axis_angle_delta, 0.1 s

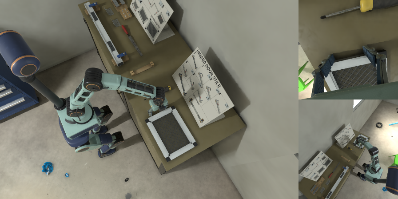R 485 -227 18, 0 0 -100, 100 1 0, 96. Base. Camera 236 -599 1355, 16 33 -93, 88 -47 -1

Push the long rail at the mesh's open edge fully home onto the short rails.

position: -0.1 -0.4 0.0; rotation: -0.58 -0.81 0.08 0.1
base: 0.0 0.0 0.0
